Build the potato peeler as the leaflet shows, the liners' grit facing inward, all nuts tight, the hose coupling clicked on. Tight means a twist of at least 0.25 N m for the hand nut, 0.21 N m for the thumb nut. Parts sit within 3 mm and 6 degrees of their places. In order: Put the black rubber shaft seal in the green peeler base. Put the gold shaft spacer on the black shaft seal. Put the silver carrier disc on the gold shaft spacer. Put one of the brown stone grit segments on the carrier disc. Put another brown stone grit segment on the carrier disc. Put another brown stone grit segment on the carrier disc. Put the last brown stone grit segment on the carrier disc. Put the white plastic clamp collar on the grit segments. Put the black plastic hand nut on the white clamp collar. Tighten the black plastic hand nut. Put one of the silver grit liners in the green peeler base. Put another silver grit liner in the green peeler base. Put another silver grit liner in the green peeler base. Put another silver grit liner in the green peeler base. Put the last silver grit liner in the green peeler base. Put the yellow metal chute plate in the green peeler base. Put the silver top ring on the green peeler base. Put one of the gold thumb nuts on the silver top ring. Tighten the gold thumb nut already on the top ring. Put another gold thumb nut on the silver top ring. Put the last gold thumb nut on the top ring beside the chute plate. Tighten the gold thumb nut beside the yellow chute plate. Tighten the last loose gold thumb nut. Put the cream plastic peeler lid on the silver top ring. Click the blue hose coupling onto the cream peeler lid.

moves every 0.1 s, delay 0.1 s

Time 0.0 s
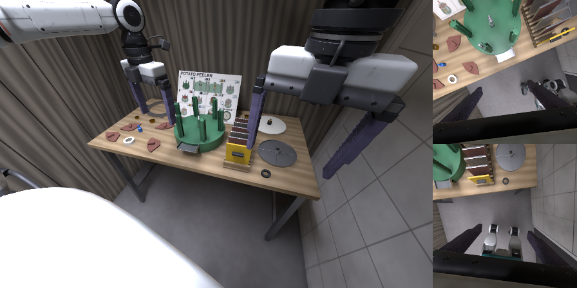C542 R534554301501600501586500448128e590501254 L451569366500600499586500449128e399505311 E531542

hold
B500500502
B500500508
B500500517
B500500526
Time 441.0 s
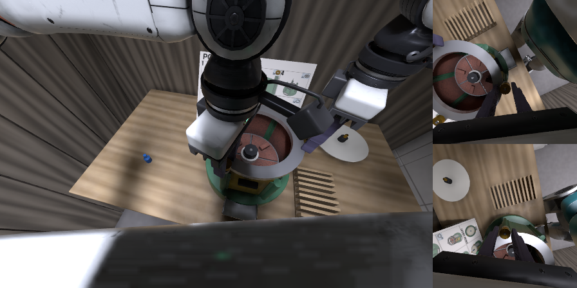C556 R559577306501600499456499410037e627526277 L507576290499600500464500407037e432509301 E497556

R500501500500449500500e500500499 L500500500500449500500e500483494
R500500499500449500500 L500500500499449500500e500485493
R500500500500450500500 L500500500499449500500e500486493
R500500500500450500500 L500500500500449500500e501485493
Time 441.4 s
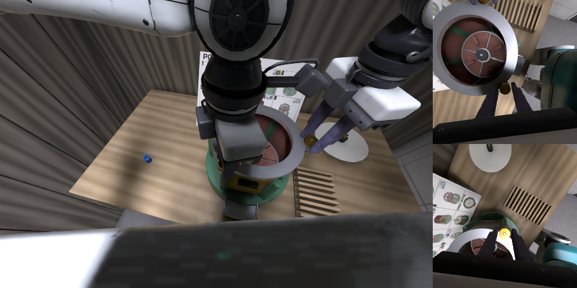C556 R559577305501600500531500405037e627526277 L507576291499600499540500408037e432502298 E497556

R500500500500449500500 L500500500500449500500e501484493
R500500499500449500500 L500500500500449500500e502484492
R500500500500449500500 L500500500500450500500e502484491
R500500500500449500500 L500500500500450500500e503484490
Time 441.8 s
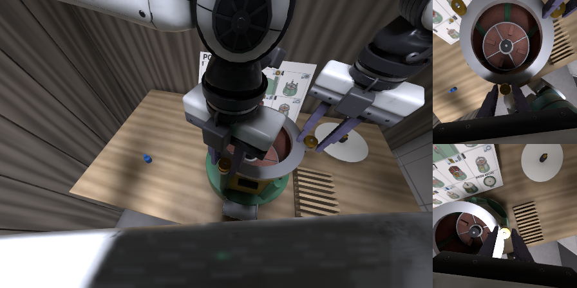C556 R559578305501600501589500454037e627528277 L506576291500600499593500462037e433495294 E497556

R500500500500449500500 L500500500500449500500e503484489
R500500500500449500500 L500500500500449500500e504483489
R500500500500450500500 L500500500500450500500e504483488
R500500500500455500500 L500500500500455500500e504484488
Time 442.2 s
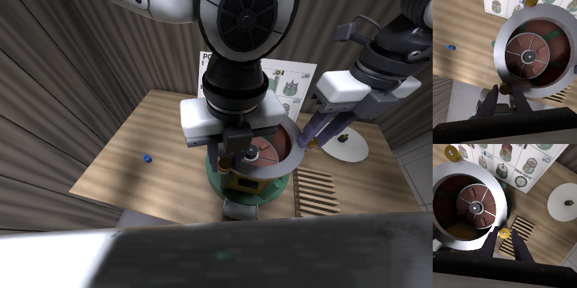C556 R560578304500600501596500529037e627529277 L506576291500600500593500537037e435487289 E497556

R500500500500461500500 L500500500500461500500e504487489
R500500500500470499500 L500499500500470499500e503490492
R500501500500479499500 L500500500500480499500e502493494
R500501501500489500500 L500500500500490500500
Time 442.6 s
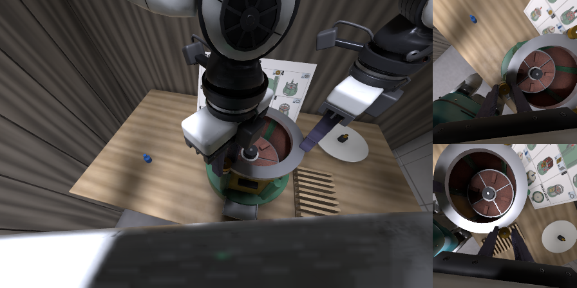C556 R560578305500600501572500569037e626530278 L506576290501600500566500575037e436483285 E497556

hold
R500500500
L500500500500500500500
hold
hold
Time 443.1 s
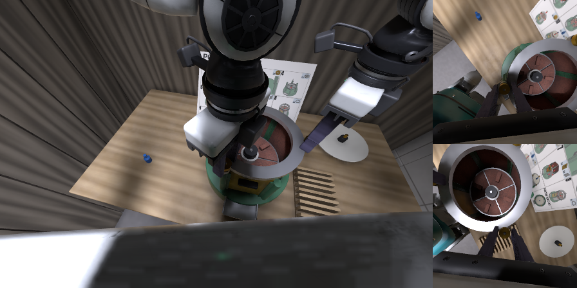C556 R560578305499600501570500571037e626530278 L506576290500600500564500577037e437482285 E497556

R500500500500500500497 L500500500500500500497
hold
hold
R500500500500500500497 L500500500500500500497
hold
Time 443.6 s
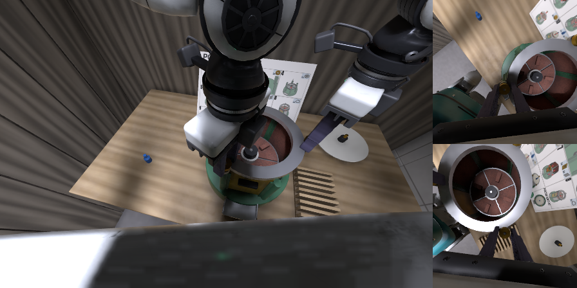C556 R560578305499600501570500571031e626530278 L506576290500600500564500577031e437482285 E497556

R500500500500500500497 L500500500500500500497
hold
R501500501500500500497 L500500500500500500497
hold
L500500501500500500497
hold
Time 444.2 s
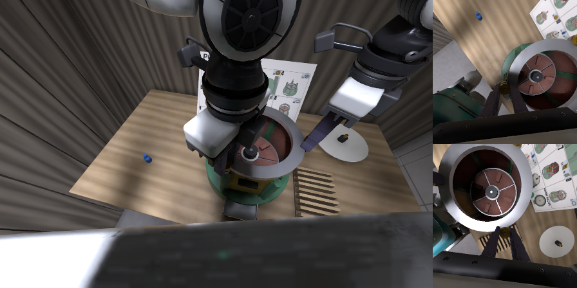C556 R560578305499600501570500571028e627530278 L505576290500600500564500577028e437482285 E497556

R501500501500500500497
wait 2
R500500501500508500500 L500500500500508500500
R500500501500517500500 L500500500500517500500
R500500501500526500500 L501500500500526500500
R501500501501535500500 L501500500500535500500
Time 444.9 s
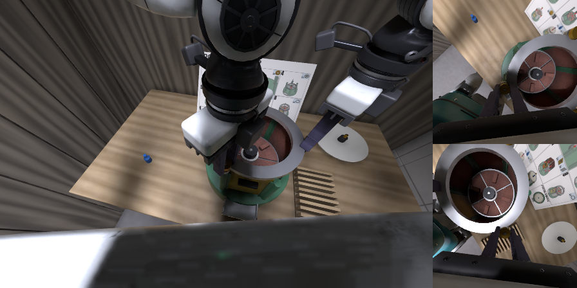C556 R560578305499600501581500558028e626530278 L505576290500600500576500565028e436485288 E497556

R501500501501544500500 L501500500500543500500e495515511
R501500500500549500500 L501500500500548500500e495516511
R501499501500551500500 L500500500499550500500e494517512
R501499501500552500500 L500500500499551500500e495518512
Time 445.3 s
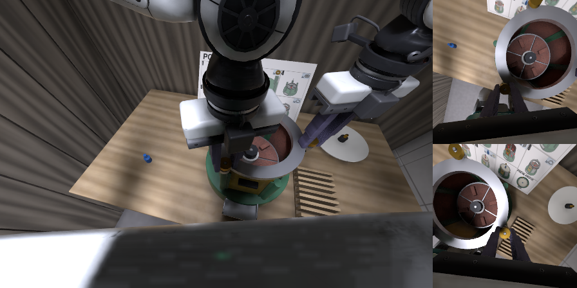C556 R559577304500600501600500496028e627529277 L506576291500600500600500504028e434492293 E497556

R501499501500552500500 L500501500500551500500e496517511
R502500501500552500500 L500501500500551500500e497517510
R502500500500552500500 L500501500500551500500e497517509
R501500500500552499500 L499501500500551500500e498516508
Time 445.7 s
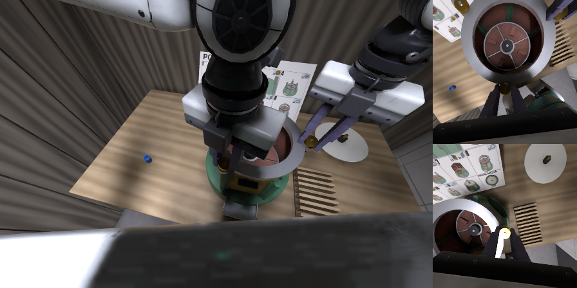C556 R559578305500600500561500421028e627528277 L507576291500600500567500426028e432499297 E497556

R501500500500552499500 L499501500500551500500e499516507
R501500500500551500500 L499501500500551500500e500516507
R501500500500551500500 L500500501500551501500e500515506
R501500500500552500500e500495498 L500500501500550501500e501514506
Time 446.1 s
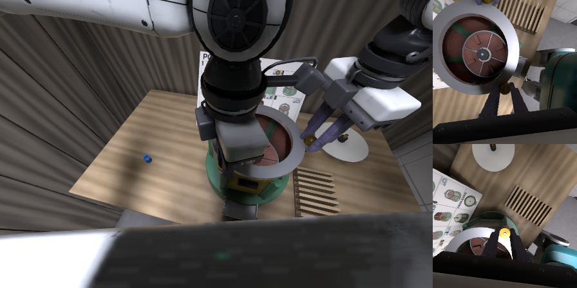C556 R559578306501600500498500400028e627527276 L507576290500600500506500400028e432506300 E497556

R501500500500552500500e500494498 L500500501500550500500e500514506
R498500501500551500500 L500500501500551500500e500513505
R496500503501551501500 L500500501500551500500e501513504
R494500506502553502500 L501501501500551499500e501513504
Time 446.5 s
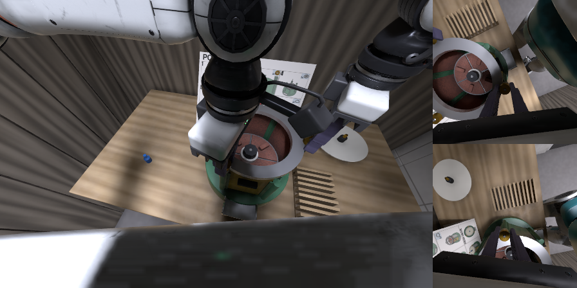C556 R560577306502600497422500437028e627524277 L507576290499600501428499431028e432512303 E497556

R497501505502552501500 L501501501499551499500e501512504
R500501503502551500500 L500501501500551500500
R500501503501551499500 L500501501500551500500
R501501503501551500500 L500501501500551500500
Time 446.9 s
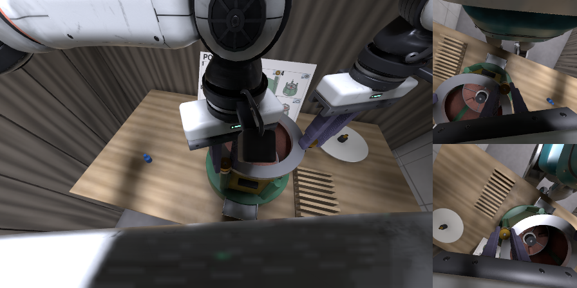C556 R560578306500600498400500500028e627524276 L507576289500600501400500492028e433518304 E497556

R501501503501552500500 L500501501500551500500e502510502
R502501502500552499500e500494499 L500501501500551500500e501508502
R502501502500551499500e500493499 L501501501500551500500e501509502
R502501502500550499500 L501501501500550500500e502510502
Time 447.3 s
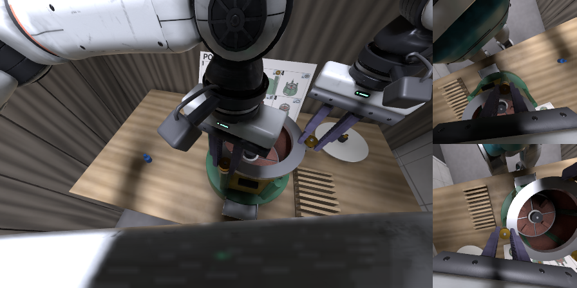C556 R560578306499600499429499570028e627522275 L506577289500600501423500564028e434522305 E497556

R502501501500546500500 L501501501500545500500e501509501
R502501501500540500500 L501501501500539500500e501507501
R502501501500530499500 L501501501500530500500
R502501501499521499500 L501501501500521500500
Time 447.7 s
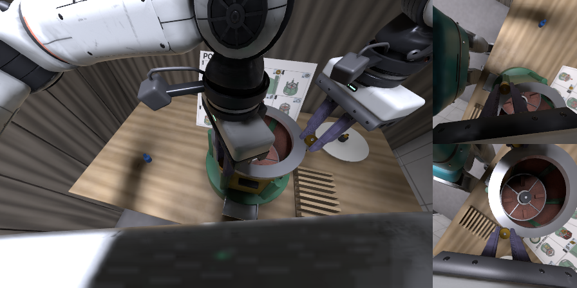C556 R560577305498600501486499599028e627521275 L506576289500600500477500597028e435525305 E497556

R502501501499511499500 L501501501500511500500
hold
hold
hold
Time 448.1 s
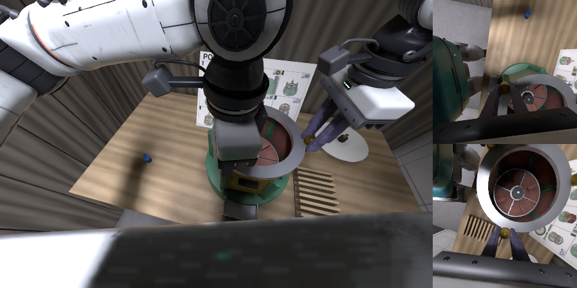C556 R560578305499600500500500600028e627521275 L506576289500600500491500600028e435526306 E497556

R502501500500500500509 L501501501500500500509
hold
hold
hold
hold
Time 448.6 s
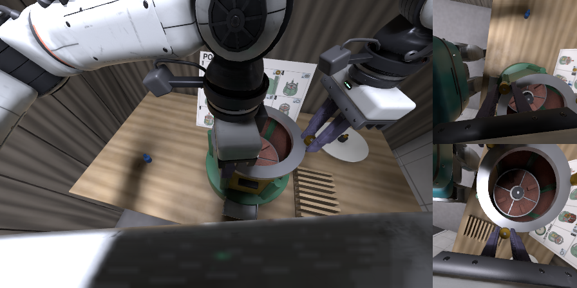C556 R561577305498600500500500600037e627521275 L506576290500600500491500600037e435526306 E497556

hold
R500500501500492499500 L500500499500492500500
R500500501500483500500 L500500500500483500500
R500500500500473500500 L499499500500473500500
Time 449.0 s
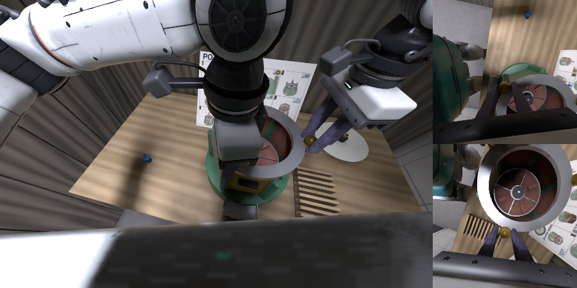C556 R561577306499600500492500600037e627521275 L506576289500600500483500599036e435525305 E497556

R500500500500465500500 L499499500500465500500
R499500500500457500500e500500501 L499500500500457500500e497490498
R500500499500452500500 L500500500500452500500e497488498
R500500499500450500500 L500499500500450500500e497489498
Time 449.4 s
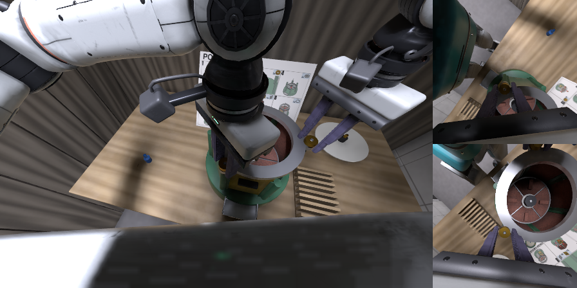C556 R561577306499600500439500580037e627522275 L506576289500600500432500574037e434522305 E497556

R500501500500449500500 L500499500500449500500e497490498
R500501499500449500500 L500500500500449500500e497490497
R501500499500449500500 L500500500500449500500e498489497
R501500499500449500500 L500499500500449500500e498489497
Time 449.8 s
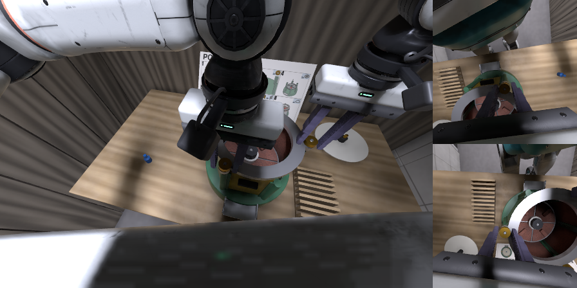C556 R560577307500600499401500515037e627523276 L507576289500600501400499505037e433516303 E497556

R500500500500449500500 L501499500500449500500e499488497
R500500500500449500500 L501501500500449500500e499488497
R500500500500449500500 L500500500500449500500e499488496
R500501500500449500500 L500500500500450500500e499488496
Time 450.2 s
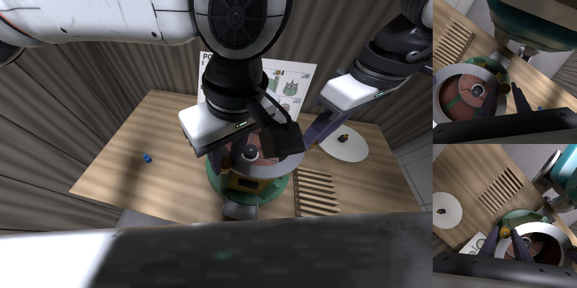C556 R559578306500600499419500441037e627525276 L507576290499600500425500434037e432512302 E497556

R500500500500449500500 L500500500500450500500e499487495
R501500500500449500500 L500500500500449500500e499486495
R501501500500449500500 L500500500500449500500e499487495
R500501500500449500500 L500500500500449500500e500486494
